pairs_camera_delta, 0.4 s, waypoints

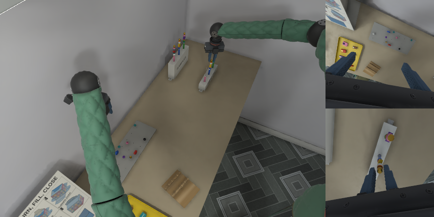R 313 -314 1419, 2 60 80, 100 -6 2, 20. L -230 55 844, 2 60 80, 33 -76 56, 110. Base. Camera 1123, -2 -60 -80

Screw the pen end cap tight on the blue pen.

R: position x=+0 y=+0 z=+1 rotation rx=-0.1 ry=-0.1 rz=-0.2 grip=-12 | L: position x=+0 y=+0 z=+0 rotation rx=+0.1 ry=+0.0 rz=+0.0 | base forward=+0 left=+0 turn_left=+0.0
